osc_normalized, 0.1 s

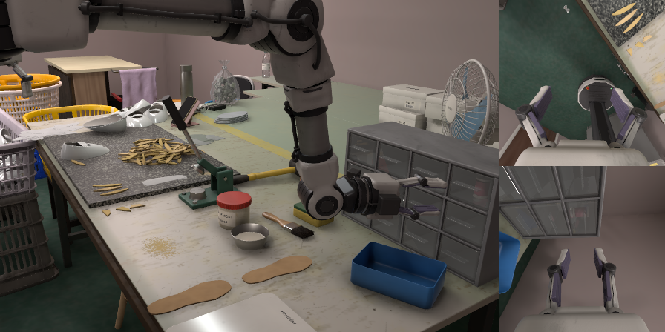R 529 -763 199, 40 -91 -9, 2 -9 100, 42. L 680 247 310, 0 0 -100, 0 -100 0, 96. Camera -308 -615 525, 92 22 -32, 23 -97 1

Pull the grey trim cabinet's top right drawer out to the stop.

[0.016, -0.019, 0.002, -0.031, -0.008, 0.006, 0.13, 0.000, 0.000, 0.000, 0.000, 0.000, 0.000, -1.00]
